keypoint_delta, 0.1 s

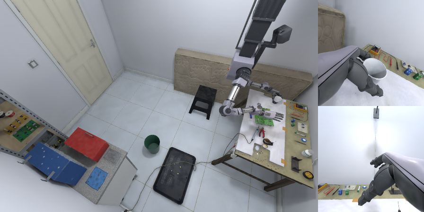R 1073 1225 755, 81 58 13, 51 -58 -64, 96, tips 15 -12 123, 26 105 124, 5 106 125, -16 106 122, -40 102 103. L 1386 1424 1109, 15 57 -81, -98 0 -18, 92, tips 15 7 124, 25 -100 126, 5 -100 125, -16 -101 122, -38 -95 107. Base. Camera 1419, -6 80 60, 100 7 0

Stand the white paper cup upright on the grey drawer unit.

R500500500t500500500 L500500500510500502489500498t500492501i500505500m500506500r501506500l502507502
